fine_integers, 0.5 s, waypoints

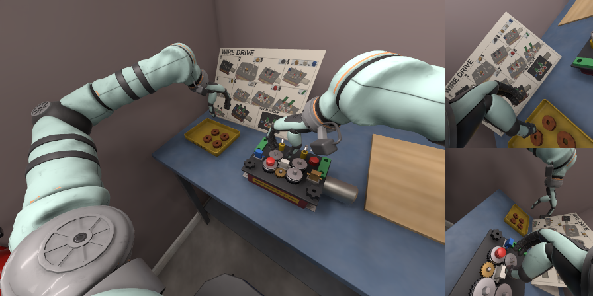R 467 103 133, 0 0 -100, 35 94 0, 29, tips 13 19 104, 20 60 105, 5 60 105. L 552 345 143, 0 0 -100, -97 22 0, 48, tips 13 -9 105, 20 -70 105, 5 -70 106. Base. Camera 191 52 414, 54 47 -70, 55 -83 -13
46664,10263,13328,5506,30903,11,2868,1293,1899,10407,1973,6045,10503,543,6008,10492,55242,34469,14347,-19556,24530,44,4834,1291,-869,10479,2028,-6970,10543,539,-6955,10551,0,0,0

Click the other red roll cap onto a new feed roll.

50608,5107,13363,16842,26516,3,3214,1301,1719,10400,1972,6142,10501,541,6102,10489,55230,34444,14325,-19559,24530,48,4902,1300,-876,10481,2027,-6988,10543,530,-6954,10549,28,-1,-1
